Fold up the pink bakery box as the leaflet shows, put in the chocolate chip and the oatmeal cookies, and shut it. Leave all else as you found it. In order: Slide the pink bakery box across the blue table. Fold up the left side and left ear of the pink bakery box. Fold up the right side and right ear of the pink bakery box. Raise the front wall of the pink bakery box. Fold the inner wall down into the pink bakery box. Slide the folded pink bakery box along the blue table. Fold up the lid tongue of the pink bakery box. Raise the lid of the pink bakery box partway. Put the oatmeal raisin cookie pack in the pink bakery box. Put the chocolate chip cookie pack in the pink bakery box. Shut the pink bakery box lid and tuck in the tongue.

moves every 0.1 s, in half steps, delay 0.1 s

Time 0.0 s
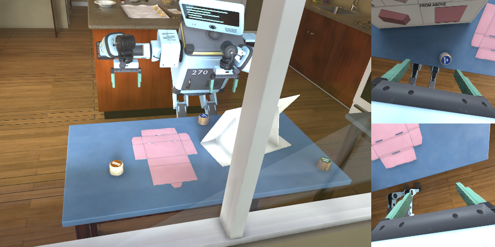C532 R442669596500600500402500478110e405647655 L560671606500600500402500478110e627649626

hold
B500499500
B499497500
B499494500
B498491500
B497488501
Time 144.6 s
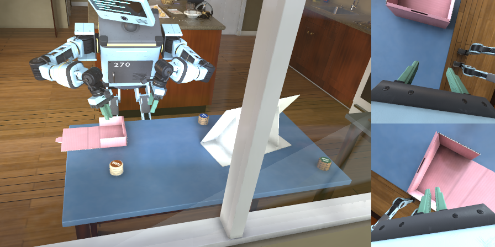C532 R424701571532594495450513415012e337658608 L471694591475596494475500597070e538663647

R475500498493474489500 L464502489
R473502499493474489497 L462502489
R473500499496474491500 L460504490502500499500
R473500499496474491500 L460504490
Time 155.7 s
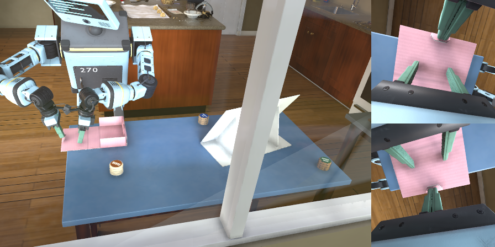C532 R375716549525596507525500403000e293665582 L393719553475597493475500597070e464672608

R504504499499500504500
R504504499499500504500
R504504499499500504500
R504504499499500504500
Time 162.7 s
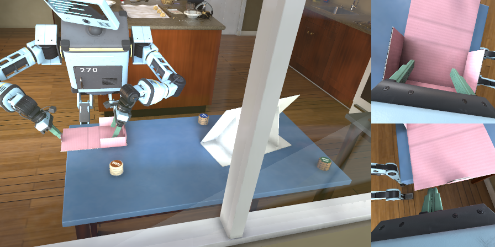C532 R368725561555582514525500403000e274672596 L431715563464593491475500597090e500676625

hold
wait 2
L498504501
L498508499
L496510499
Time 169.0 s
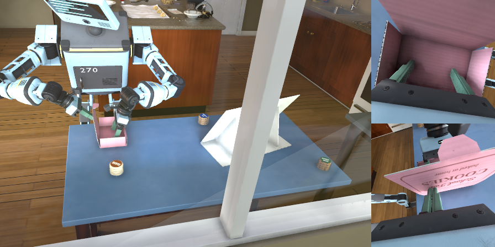C532 R407700568572567519525500403000e295674583 L431719563464593491475500597090e499678626

R506508500
R508508500
R506508498
R506510498
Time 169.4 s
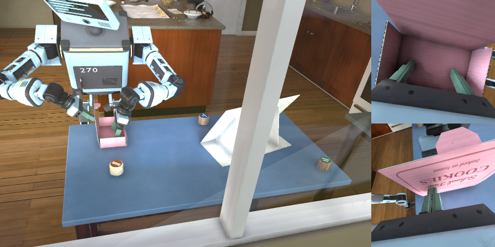C532 R408701569572566519525500403000e296675583 L431719563464593491475500597090e499678626

R506510498
R508510500
R511510501
R511506501
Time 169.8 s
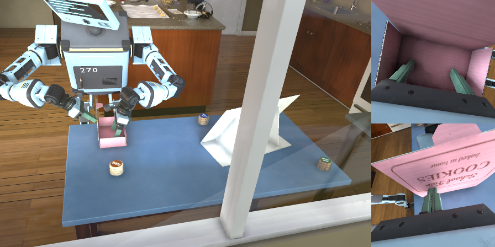C532 R409703568572566519525500403000e297676583 L431719563464593491475500597090e499678626

hold
hold
R499502498
hold
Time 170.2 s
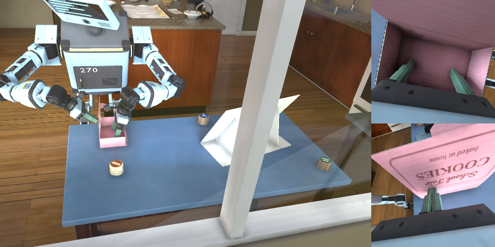C532 R411704569572567519525500403000e298676583 L430719563464593491475500597090e499678626

R496500499
R487494499
R479488497
R474486496
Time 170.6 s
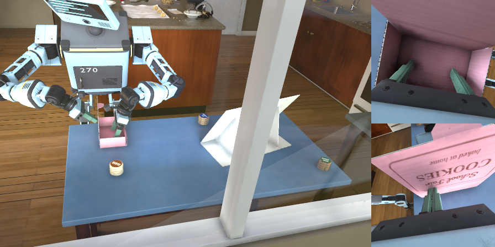C532 R409703569572567519525500403000e297676583 L430719563464593491475500597090e499678626

R470486496498500501500
R467486494499500502500
R467484494e475480507
R467480494
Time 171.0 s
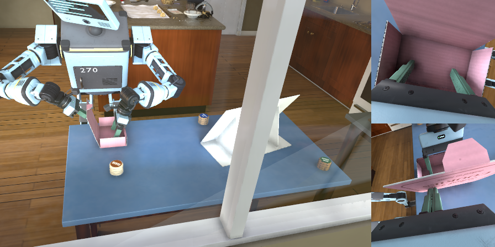C532 R403700568572567518525499403000e292674585 L430719563464593491475500597090e499678626

R464480497501500502500
R462484498499500504500
R462486498500498506500
R459488494498500507500
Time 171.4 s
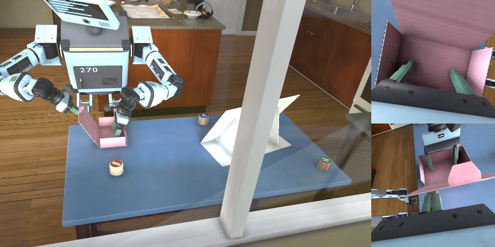C532 R395696568571569518525500403000e286670587 L430719563464593491475500597090e499678626

R455490495498500509500
R455494495498500509500
R458494497498500509500
R462494498499500511500
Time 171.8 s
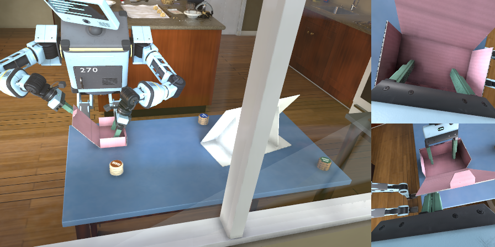C532 R386694567567573517525500403000e281667590 L430719562464593491475500597090e499678626

R465490501497500511500
R468490502497500511500
R469490502499500511500
R474490503498498509500
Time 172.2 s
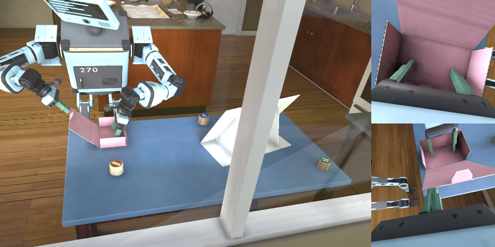C532 R378692567561578515525500403000e277664592 L430719562464593491475500597090e499678626

R480494503498498507500
R490498503
hold
hold
